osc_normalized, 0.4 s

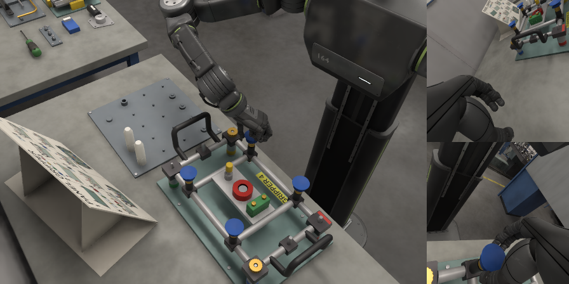R 318 -104 153, 1 1 -100, -62 79 0, 36, tips 14 13 105, 20 62 106, 5 61 105, -9 34 51, -18 34 46. L 435 507 234, 0 0 -100, -64 77 0, 32, tips 12 -17 104, 20 -61 106, 5 -62 105, -8 -34 55, -18 -33 50. Base. Camera 891 315 943, -47 -46 -76, -71 70 1

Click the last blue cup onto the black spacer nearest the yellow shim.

[0.044, -0.050, 0.125, -0.013, 0.010, 0.000, -0.24, -0.007, -0.027, 0.000, -0.001, 0.042, 0.000, 0.000, 0.048, 0.001, 0.001, -0.009, 0.021, -0.003, -0.006, 0.021, 0.000, 0.000, 0.000, 0.000, 0.000, 0.000, 0.20, 0.000, 0.000, 0.000, 0.000, 0.000, 0.000, 0.000, 0.000, 0.000, 0.000, 0.000, 0.000, 0.000, 0.000, 0.000, 0.000, 0.000, 0.000]
